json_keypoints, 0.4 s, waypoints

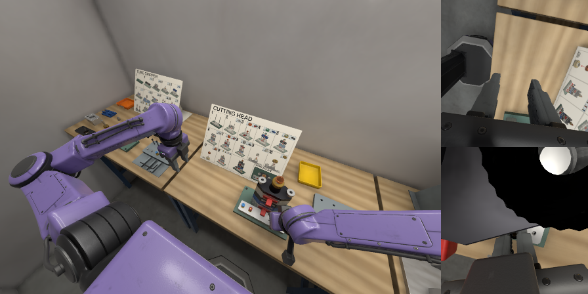R 367 -56 70, 29 13 -95, 42 -91 0, 12. L 335 335 200, 0 0 -100, 100 0 0, 42. Base. Camera 119 40 651, 59 33 -73, 49 -87 0
{"right": {"points": [331.8, -72.0, 184.1, 359.8, -41.6, 70.4, 373.3, -70.4, 70.4]}, "left": {"points": [335.4, 335.0, 320.2, 366.3, 335.0, 200.2, 304.5, 334.9, 200.2]}, "base": [0.0, 0.0, 0.000]}

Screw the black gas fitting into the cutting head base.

{"right": {"points": [331.3, -72.7, 173.0, 361.8, -47.4, 59.3, 370.5, -65.9, 59.3]}, "left": {"points": [335.4, 334.6, 320.3, 366.3, 334.6, 200.3, 304.5, 334.5, 200.3]}, "base": [0.1, 0.1, 0.000]}
